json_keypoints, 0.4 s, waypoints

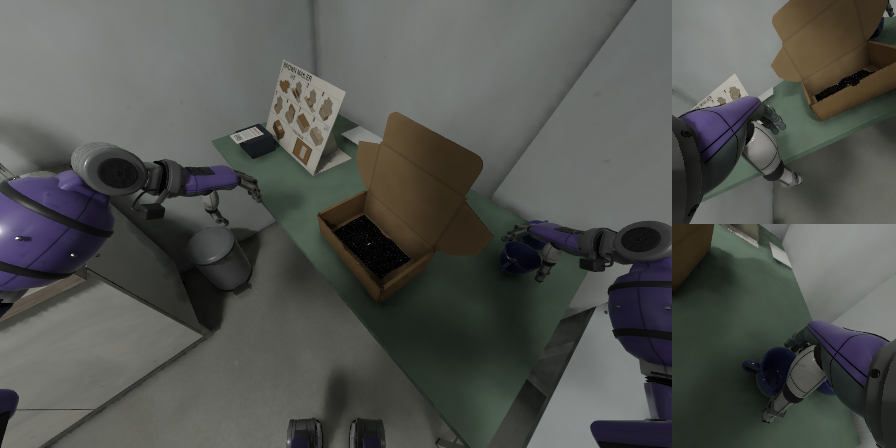R 429 -470 881, 0 1 -100, 99 17 0, 96, tips 15 -12 123, 21 106 124, 4 106 126, -13 107 122. L 485 218 996, 12 -12 -99, -70 70 -17, 73, tips 15 -3 124, 21 -91 125, 4 -91 125, -12 -91 122. Base. Head 0 51. Camera 135 0 1370, 63 0 -77, 0 -100 0
{"right": {"points": [429.1, -470.7, 1001.5, 372.0, -479.8, 881.4, 486.4, -460.3, 881.6], "thumb": [14.8, -12.3, 122.9], "index": [21.3, 105.9, 124.2], "middle": [4.0, 105.7, 125.7], "ring": [-12.7, 107.3, 121.9]}, "left": {"points": [471.2, 231.6, 1114.7, 453.1, 250.1, 988.7, 517.8, 185.1, 1004.1], "thumb": [14.7, -2.6, 124.4], "index": [20.8, -90.5, 125.2], "middle": [4.0, -90.6, 125.5], "ring": [-12.4, -91.0, 121.8]}, "base": [0.0, 0.0, 0.000], "head": [0.000, 0.884]}

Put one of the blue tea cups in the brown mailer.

{"right": {"points": [429.1, -470.9, 994.4, 372.1, -480.2, 874.3, 486.5, -460.6, 874.6], "thumb": [14.8, -8.4, 124.1], "index": [21.3, 104.4, 124.7], "middle": [4.0, 104.8, 125.7], "ring": [-12.7, 105.8, 122.0]}, "left": {"points": [471.4, 231.9, 1114.5, 453.1, 250.4, 988.5, 518.0, 185.3, 1004.0], "thumb": [14.7, -2.5, 124.3], "index": [20.7, -90.7, 125.1], "middle": [4.1, -90.8, 125.5], "ring": [-12.4, -91.2, 121.8]}, "base": [0.1, 0.2, 0.000]}
